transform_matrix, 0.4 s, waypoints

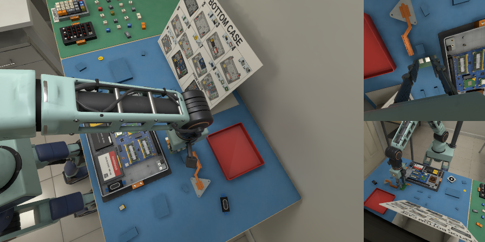R 562 -170 33, 0 0 -100, -100 8 0, 39. Camera 451 -280 632, 24 30 -92, 89 -45 8
matrix: -0.083 -0.997 0.003 0.562 -0.997 0.083 -0.002 -0.170 0.002 -0.003 -1.000 0.033; gripper: 0.039

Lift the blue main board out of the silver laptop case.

matrix: -0.083 -0.997 0.001 0.562 -0.997 0.083 -0.002 -0.169 0.002 -0.001 -1.000 0.037
